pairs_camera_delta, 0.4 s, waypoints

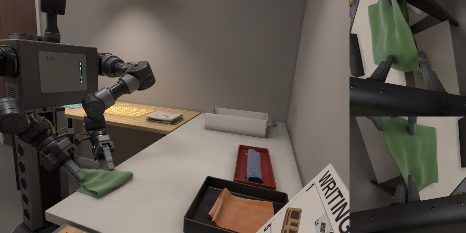R -302 193 736, 65 75 11, 72 -56 -42, 4. L -240 198 839, 38 81 -43, -43 57 70, 63. Base. Camera 1161, 5 -97 -22

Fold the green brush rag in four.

R: position x=+0 y=+0 z=+0 rotation rx=+0.0 ry=+0.0 rz=+0.0 grip=-4 | L: position x=+4 y=-2 z=-8 rotation rx=-0.1 ry=+0.0 rz=+0.0 grip=-6
